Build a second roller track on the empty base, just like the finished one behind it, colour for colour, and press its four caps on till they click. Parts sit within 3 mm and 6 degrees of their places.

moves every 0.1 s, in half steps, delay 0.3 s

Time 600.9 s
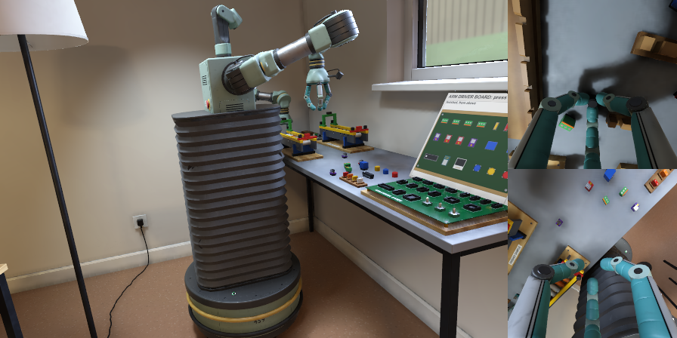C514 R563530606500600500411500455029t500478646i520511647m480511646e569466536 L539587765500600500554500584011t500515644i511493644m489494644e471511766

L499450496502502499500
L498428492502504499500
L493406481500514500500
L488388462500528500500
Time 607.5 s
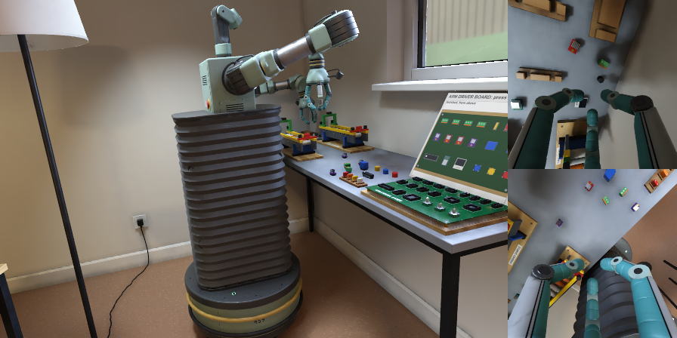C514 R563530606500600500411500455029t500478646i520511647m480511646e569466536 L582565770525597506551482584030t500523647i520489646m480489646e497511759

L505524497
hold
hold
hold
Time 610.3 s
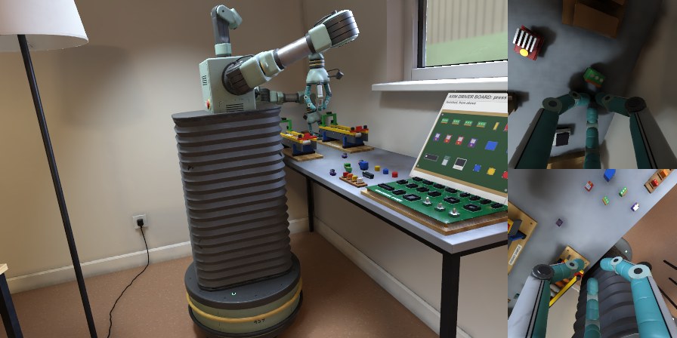C514 R563530606500600500411500455029t500478646i520511647m480511646e569466536 L592587773526596507550480584011t500514645i511494644m488493645e508521751

L486412479499506502500t500493497i493504497m507505496
L473400453499510502500
L460398426501514502500
L447408402501518504500i491504496m508506496
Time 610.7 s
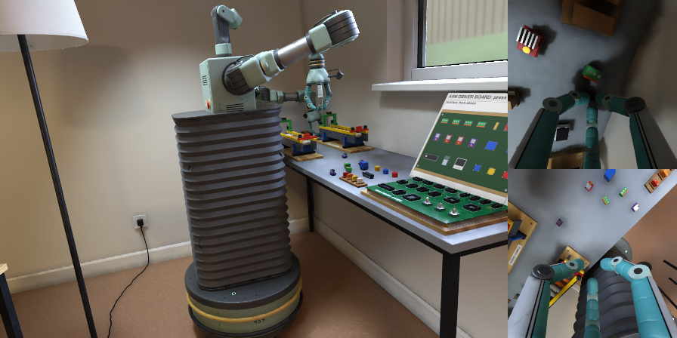C514 R563531606500600500411500455029t500478646i520511647m480511646e569467536 L592584773526596507551480584011t500514645i511494644m488493645e508520752

L439420386499522504500t500491496i490505494m510507494
L434434375500524506500t500490496i489506494m511507494
L432444369499526504500t500490495i489507493m513508493
L433454365499528504500
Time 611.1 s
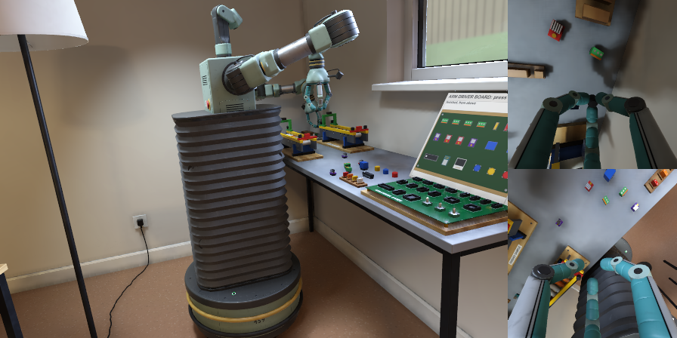C514 R563530606500600500411500455029t500478646i520511647m480511646e569466536 L587569764526596506556480581012t500514646i511494645m488493645e501513757

L436460360499530504500
L439466357499530504500
L443470354499530504500
L448474352499530504500
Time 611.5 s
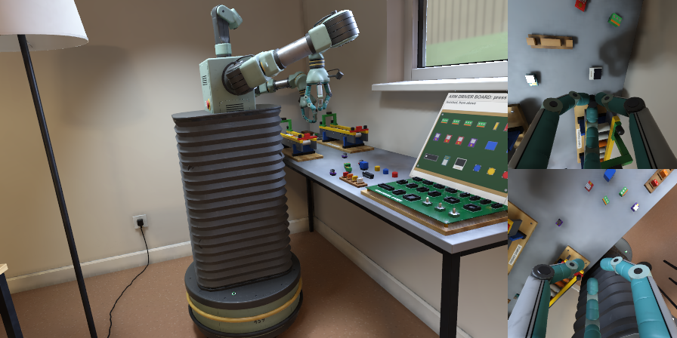C514 R563530606500600500411500455029t500478646i520511647m480511646e569466536 L578560746525597503566481573011t500514646i511493645m488493645e495509761

L452478351499530504500
L456480350499530502500
L462482349499530502500
L468486347499528502500t500492496i491506495m510506494
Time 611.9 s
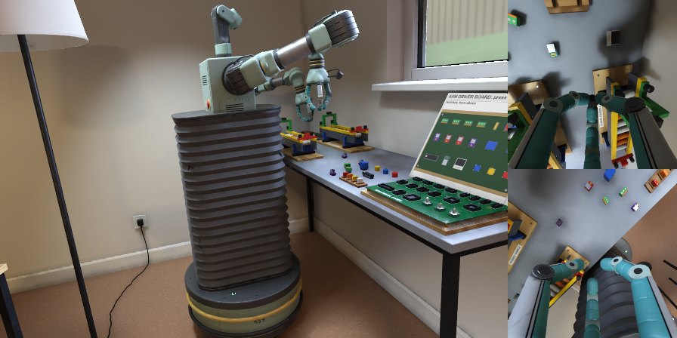C514 R563530606500600500411500455029t500478646i520511647m480511646e569466536 L569556724523597499577482562011t500514646i511494645m488493645e496508760

L472488346499528502500t500494497i493504496m508505496
L477490345499528502500
L484492345498530501500
L488492344498530501500
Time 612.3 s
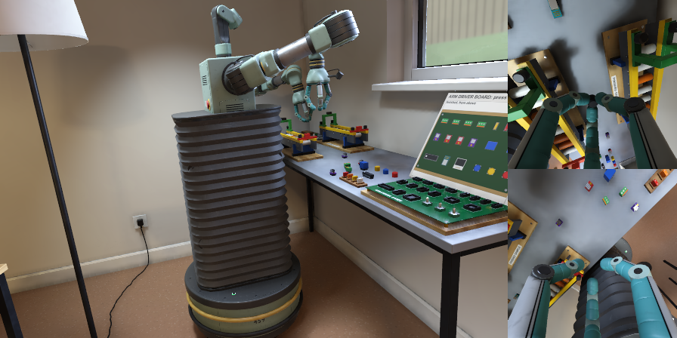C514 R563530606500600500411500455029t500478646i520511647m480511646e569466536 L563553701521598496585483549011t500514646i511494645m488493645e506508756

L490494345498528501500
L494496344498526501500
L498498345498524499500
L501500347498520499500
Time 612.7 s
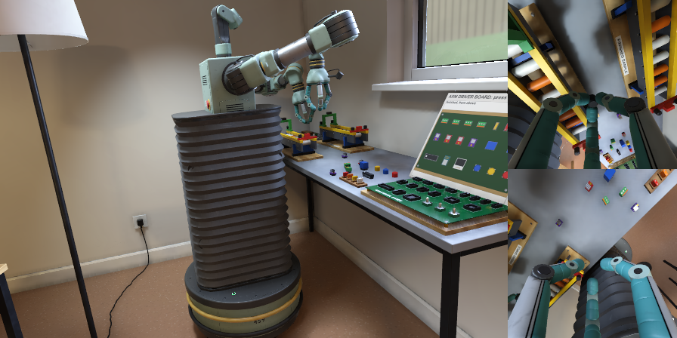C514 R563530606500600500411500455029t500478646i520511647m480511646e569466536 L561552678520598492592484536012t500514646i511493645m488493646e521509745

L500504353498516499500
L500512376498512501500
L500522407498508501500
L500520444
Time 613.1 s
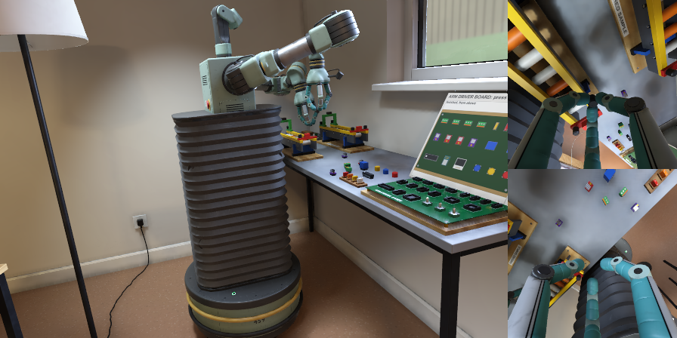C514 R563531606500600500411500455029t500478646i520511647m480511646e569466536 L561552654518598489596485524012t500514646i511493645m488493646e536509728

L499512471499504498500
L497504490499502498500
hold
hold
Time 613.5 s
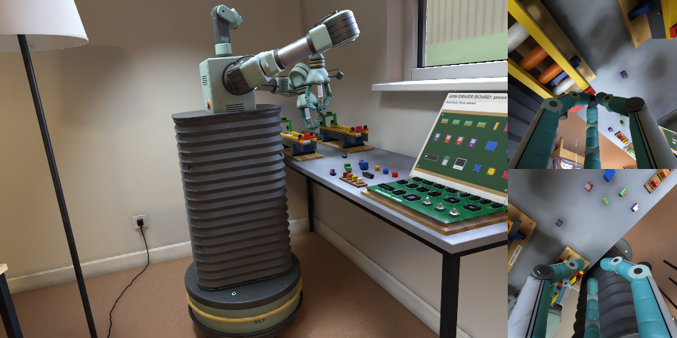C514 R563531605500600500411500455029t500478646i520511647m480511646e569466536 L561555638517598488597485519012t500514646i511493645m488493646e544511713

hold
hold
L499498502
L497498505
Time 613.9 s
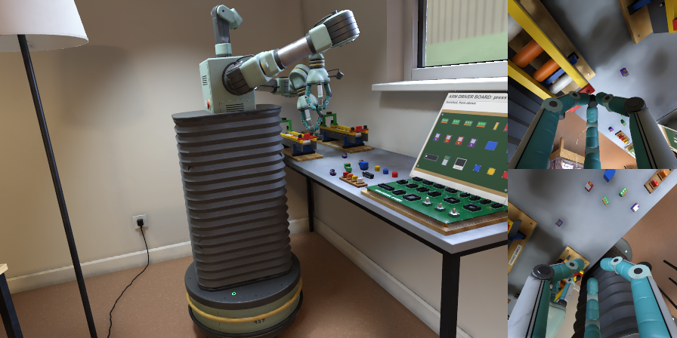C514 R563531606500600500411500455029t500478646i520511647m480511646e569466536 L561556636518598487597484518012t500514646i511493645m488493646e544511712

hold
hold
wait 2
L498506499502500499500
L495514497504500501500
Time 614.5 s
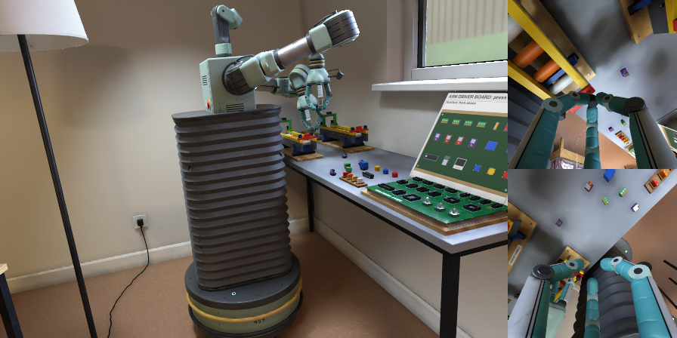C514 R563531606500600500411500455029t500478646i520511647m480511646e569466536 L561556637518598487597484518012t500514646i511493645m488493646e544512712

L495520497506500500500
L496520499
L496518499
L498516501
L498510501
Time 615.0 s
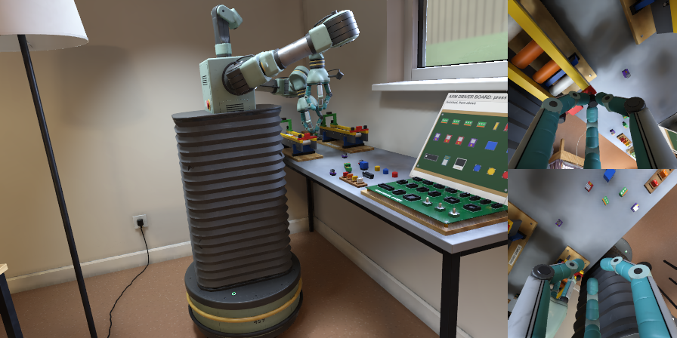C514 R563531606500600500411500455029t500478646i520511647m480511646e569466536 L561558636518598489597484518012t500514646i511493645m488493646e545512711

hold
hold
hold
Rt500503500i496498500m503498500 Lt500495498i495504497m506504496
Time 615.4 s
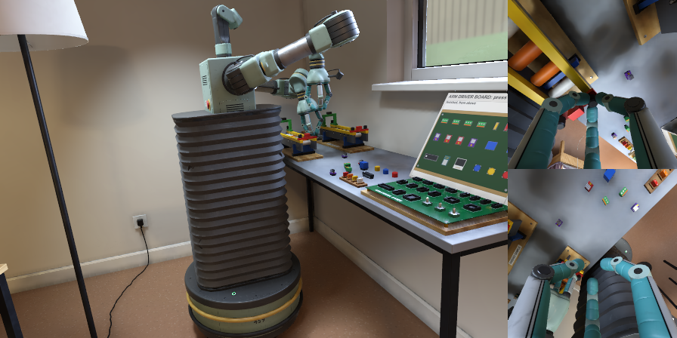C514 R563531606500600500411500455029t500478646i520511647m480511646e569466536 L561561636518598490597484517012t500514646i511493645m488493646e545513711

Rt500504500m504498500 Lt500498499i498501499m502501499
Rt500504500i496498500m504498500 Lt500501500i501500500m499500500
Rt500504500i495498500m504498500 Lt500502500i502499500m498499500
Rt500504500i496498500m504498500 Lt500503500i503498500m497498500
Rt500504500i495498500m504497500 Lt500504500i503498500m496498500
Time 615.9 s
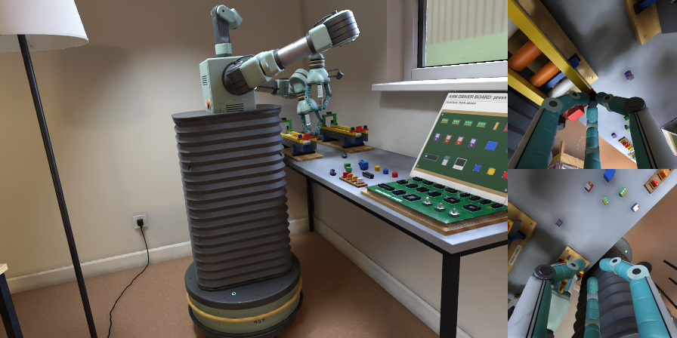C514 R563531606500600500411500455024t500480646i518510647m482510646e569466536 L561561636518598490597484517012t500514646i512493645m488493645e545514711

Rt500504500i495497500m504497500 Lt500505500i505497501m495497501
Rt500504500m504497500 Lt500504500
Rt500504501i495497500m504498500 Lt500503501i504498501
Rt500504501i495497500m505498500
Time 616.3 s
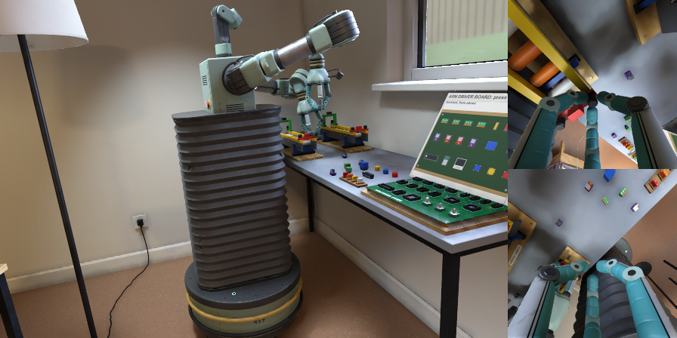C514 R563531606500600500411500455014t500485646i513508647m487508647e569466536 L561561636518598490597484517019t500518646i515492645m485491646e545514711

Rt500505500i495497500m505498500 Lm499500500
Rt500506500m505497500
Rt500504498i495497497m504498498 L498496501
Rt500505497i493496496m506496496 L498482501
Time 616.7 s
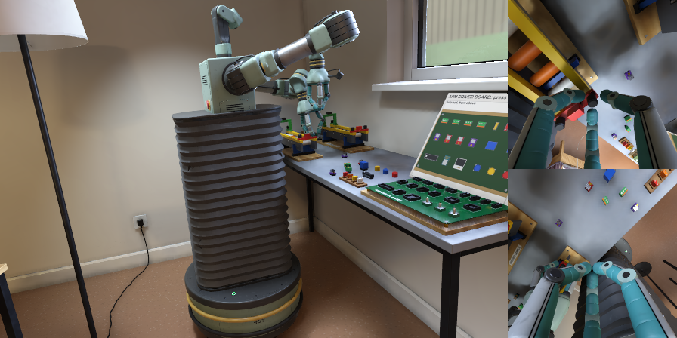C514 R563531606500600500411500455003t500490647i507504647m492505647e569466536 L561561636518598490597484517028t500522647i519489646m481489646e545514711

Rt500506497i492495496m507496496 L499462502
Rm506496497 L497434505501500502500
L496410509
Ri493496496 L488392526501502504500
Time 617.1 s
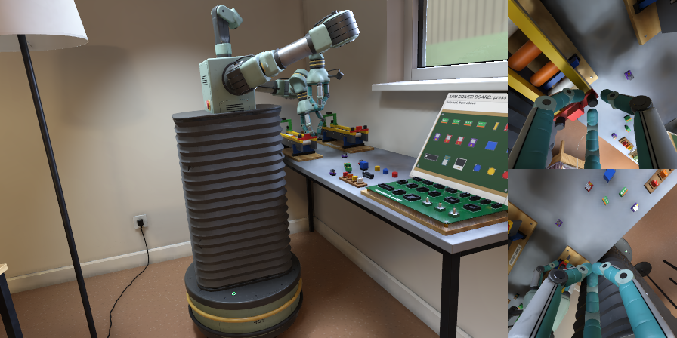C514 R563531606500600500411500455000t500492647i506504647m493504647e569466536 L561560636518598490597484517029t500523647i519489646m481489646e545513711

R495498505 L477388547502502506500
R480498526 L461414579504504507500e473444569
R462502551t500505497 L447446605504504507500e455472588
R444508577 L437476622504506509500e438492610
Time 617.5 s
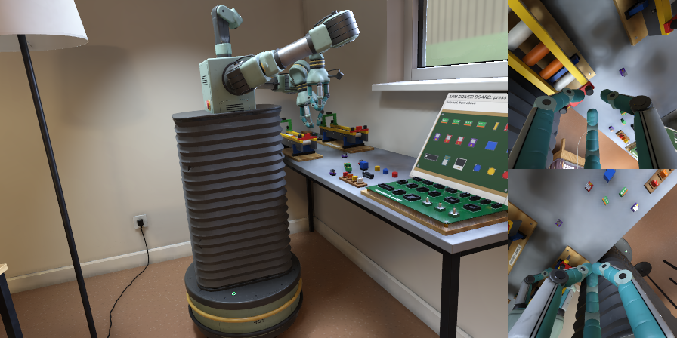C514 R563531606500600500411500455000t500493647i506504648m493504647e569466536 L560549637517598490597485517029t500523647i519489646m481489646e546505711

R432518595500498500500i494497496 L433490631504506509500
R427532600 L431496632504506509500
R429550598500498500500t500504498 L431496632506504509500
R440574584e529542625 L431498630506504509500
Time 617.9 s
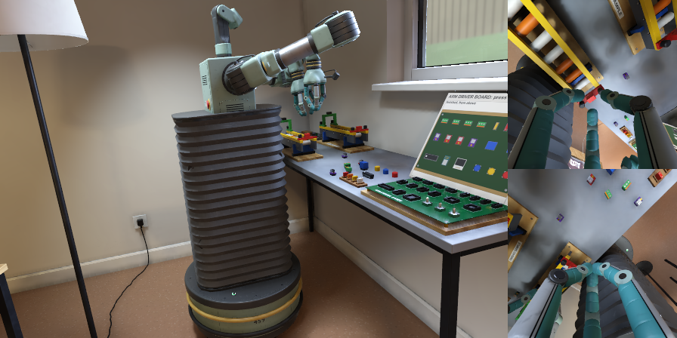C514 R559531611500600500411500455000t500493647i506504648m493504647e571466543 L554539651513599492598488515029t500523647i519489646m481489646e541498723

R450592567 L431498630506504509500
R466598544 L431498630506506509500
R479590524m505497497 L431498630506506509500
R490564509502498499500 L430498628506504509500
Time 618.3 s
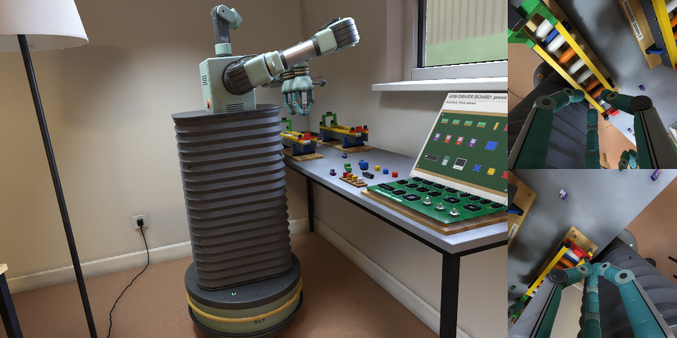C514 R549538626500600500411500454000t500493647i506504647m493504647e577469563 L544539671509599494599492512029t500523647i519489646m481489646e527497741

R494536502 L430502626506504509500
L437526614504504509500
Ri494497497 L446554595504504507500
L462578566503504505500
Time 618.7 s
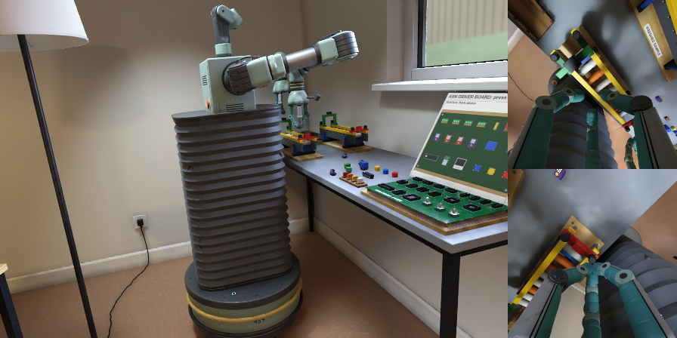C514 R545552632500600500411500454000t500493647i506504647m493504647e579478573 L534539691504600496599496509029t500523647i519489646m481489646e507496756

L477584537
L488562516
L495536503502500501500
hold
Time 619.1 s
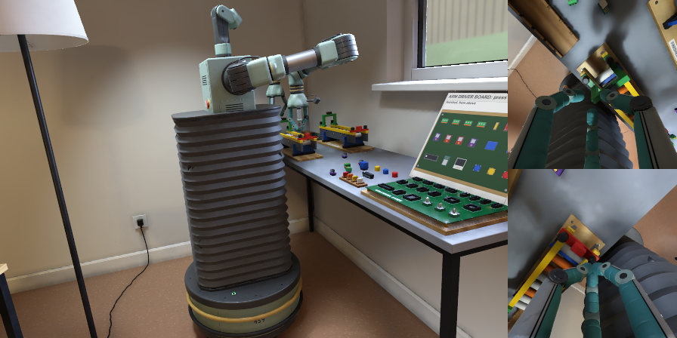C514 R545554632501600500412501453000t500493647i506504647m493504647e580480573 L525545707500600498600500507029t500523647i519489646m481489646e486497765

hold
hold
hold
Ri495497497
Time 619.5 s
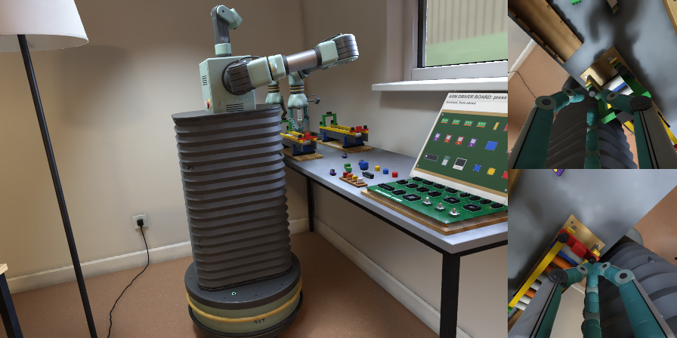C514 R545554632500600500412500453000t500493647i506504647m493504647e580480573 L524553709499600499600501507029t500523647i519489646m481489646e482501766

hold
hold
L501496496
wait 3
Rm504496497
hold
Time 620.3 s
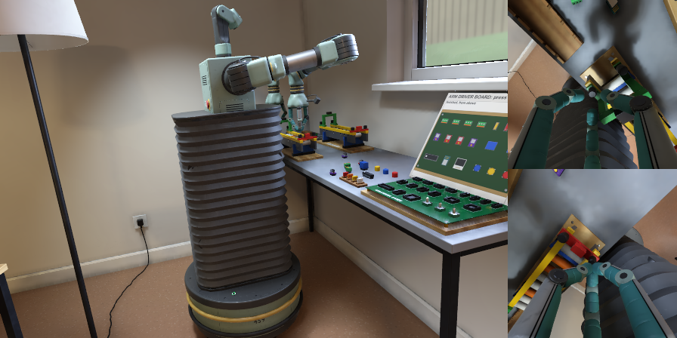C514 R545554632500600500412501453000t500493647i506504647m493504647e580480573 L524553709499600499600501507029t500523647i519489646m481489646e483501765

hold
Lt500494499i496502500m504502500
Rt500503498
Lt500495500m504502500
Lt500496500i496502500m504502500
Lt500496500i496502500m504502500
Rt500504498 Lt500495500i496502500m504502500
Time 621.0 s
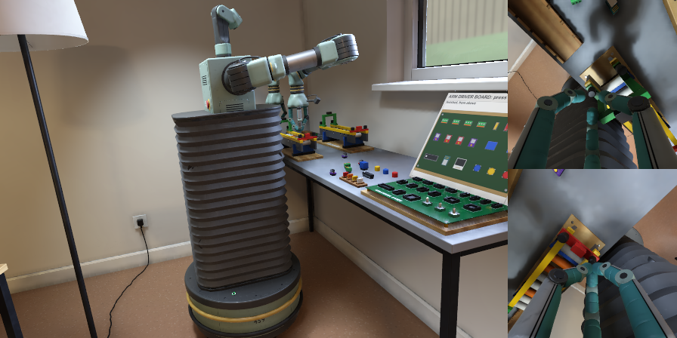C514 R545554632500600500412501453000t500492647i506504647m493503647e580480573 L524553709499600499600501507022t500518646i517490646m483490646e483501765

Lt500496500i496502500m504502500
Lt500496500i496502500m504503500
Rm505497497 Lt500496500i496502500m504503500
Lt500496500i496503500m504503500
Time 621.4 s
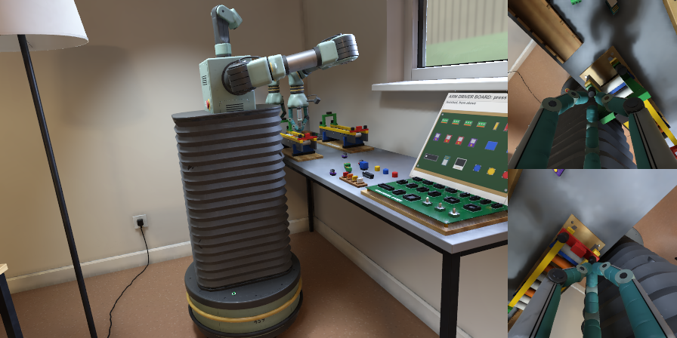C514 R545554632500600500412501453000t500492647i506503647m493503647e580480573 L524553709499600499600501507013t500513646i513492646m487493647e483501765

Lt500496500i496503500m505502500
Lt500496500i496503500m505503500
R499504498 L497504497t500498499i498501499m503502498
R499516498498502501500 L497518497501502498500t500495497i494504496m506504496
